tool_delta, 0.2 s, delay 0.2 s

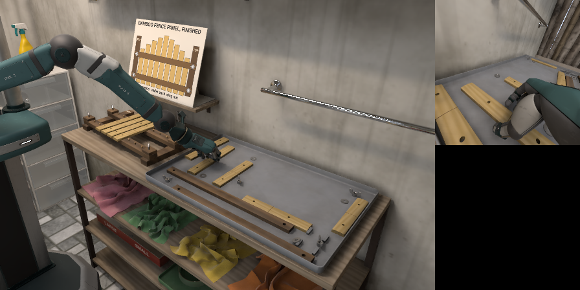R -26 628 1115, 19 87 45, 92 0 -40, 27, tips 15 18 124, 15 75 126, 6 43 74. Base. Camera 650, 0 46 89, 100 0 0

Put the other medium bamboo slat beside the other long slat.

R498500504500500500493t500505500i500495500m500500500 B500500500
